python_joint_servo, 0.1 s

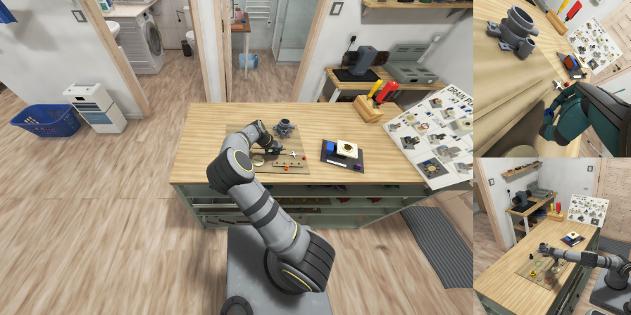R joints -55 58 -60 96 14 49 84, 515 -18 41, 0 0 -100, 13 -99 0, 5, tips 15 25 91, 15 51 92, 5 36 55. Torso joints 594. Base. Head 0 53. Camera 14 159 678, 60 0 -80, 0 -100 0
arm.servo_j([-0.956, 1.016, -1.049, 1.667, 0.242, 0.860, 1.466])
arm.gripper.move(0.005)
arm.move_thumb(0.015, 0.025, 0.091)
arm.move_index(0.015, 0.051, 0.092)
arm.move_middle(0.005, 0.036, 0.055)
torso.move(0.594)
base.move(0.000, 0.000, 0.000)
head.move(-0.001, 0.924)

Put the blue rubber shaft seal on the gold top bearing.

arm.servo_j([-0.959, 1.007, -1.057, 1.666, 0.237, 0.870, 1.463])
arm.gripper.move(0.000)
arm.move_thumb(0.015, 0.029, 0.089)
arm.move_index(0.016, 0.047, 0.091)
arm.move_middle(0.005, 0.036, 0.056)
head.move(0.001, 0.924)
